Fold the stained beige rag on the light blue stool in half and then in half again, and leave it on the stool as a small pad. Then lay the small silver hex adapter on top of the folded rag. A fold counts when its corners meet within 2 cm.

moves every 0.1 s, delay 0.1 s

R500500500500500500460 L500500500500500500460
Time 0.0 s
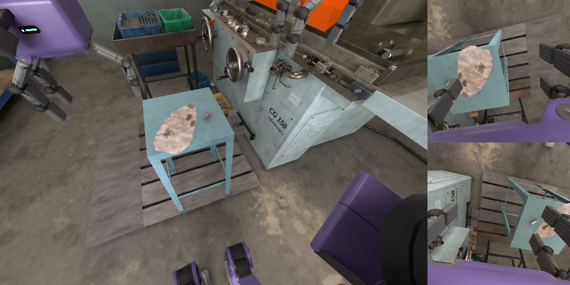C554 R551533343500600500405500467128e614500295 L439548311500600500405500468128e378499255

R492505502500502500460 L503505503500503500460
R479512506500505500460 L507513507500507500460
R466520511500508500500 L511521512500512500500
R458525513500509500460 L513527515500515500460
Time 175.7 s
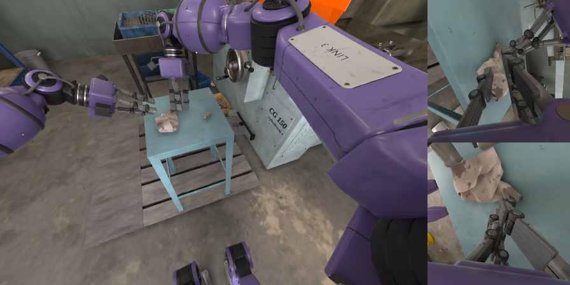C554 R462593363499591459512541591000e527525334 L438587351578554532552416517022e373553249

R496506501
R496505501
R496504501
R497503501
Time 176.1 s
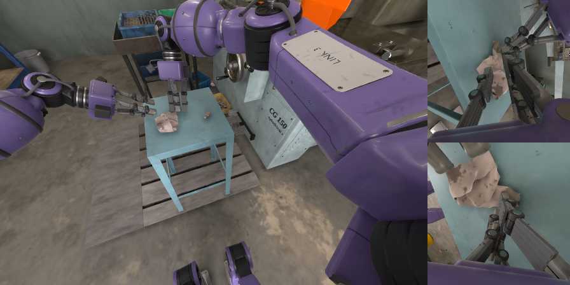C554 R461596363499591459512541591000e524527333 L438588351578554532551416517022e373553249

hold
R500500500
hold
hold
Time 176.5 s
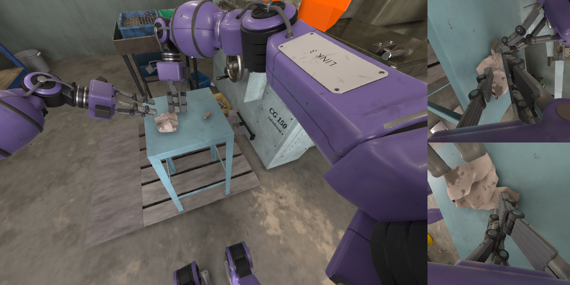C554 R460596363499591459512541591000e524527333 L438587351578554531551416517022e373553249

hold
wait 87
R500495500
R502490500
R507485501
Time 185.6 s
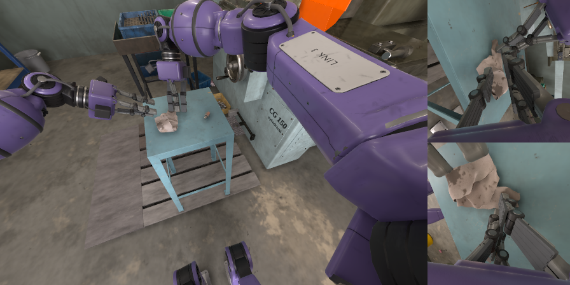C554 R461593363499591459512540591000e525526333 L438588351578554531551416517022e373553249

R513483501
R517483501
R517484500e517486502
R510490500
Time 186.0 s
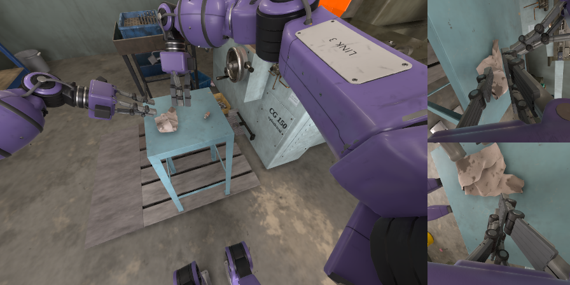C554 R467587363499591459512540591000e532520334 L437587351578554531551416517022e373553249

hold
hold
hold
hold
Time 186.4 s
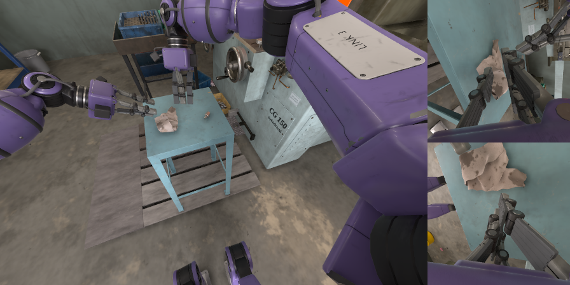C554 R468586363499591459512541591000e533519334 L438587351578554531551416517022e373553249

hold
R500500500
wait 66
R494504499504501499500 L504506500
R488509498508501499500 L509512501
R485512497511501499500 L508513500
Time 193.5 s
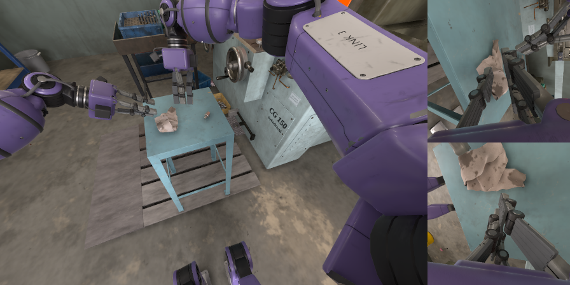C554 R466587363499593463513537592000e532519334 L439589351578554531552416517022e373554249

R486512497511502499500 L504509500
R490510497507502499500 L502508500
R495508499504501500500 L501507500
R498508500 L501505500
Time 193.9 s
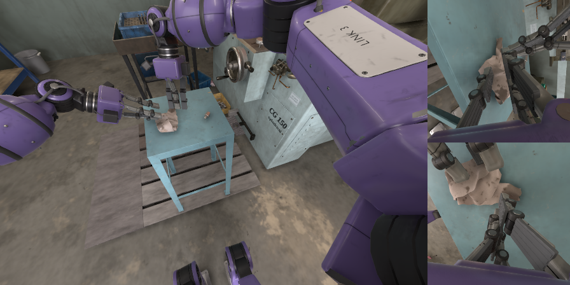C554 R461592362500597475515525596000e532518334 L441593351578554531551416517022e374556250

R499507500500500500500
R499507499
R499507499
R500505500
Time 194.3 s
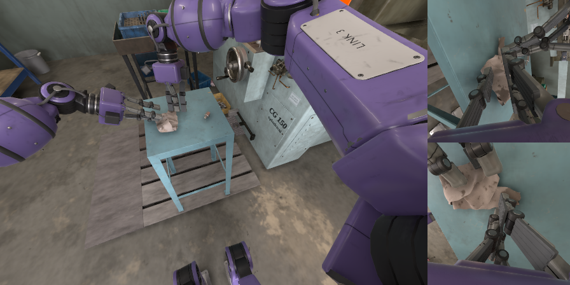C554 R461595362501597476515524596000e531519334 L441594351578554531551416517022e374556249

hold
hold
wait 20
R500501500
R500502500
